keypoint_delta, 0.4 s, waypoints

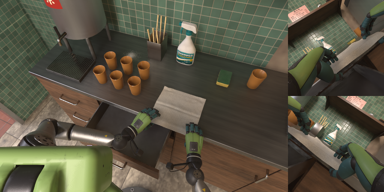R 158 875 378, 8 66 75, 6 -75 66, 42, tips 15 20 124, 21 76 125, 4 77 125, -13 75 122, -28 77 109. L 0 874 451, 53 68 51, -49 74 -46, 42, tips 15 -20 124, 21 -76 125, 4 -77 125, -12 -75 122, -28 -77 109. Camera 1771, -5 82 56, 100 7 0

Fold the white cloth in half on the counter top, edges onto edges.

R500495496501492506500508492t500503500i500493500m500492500r500493500l500494500 L498496497505491506493508495t500496500i500508500m500508500r500507500l500507500
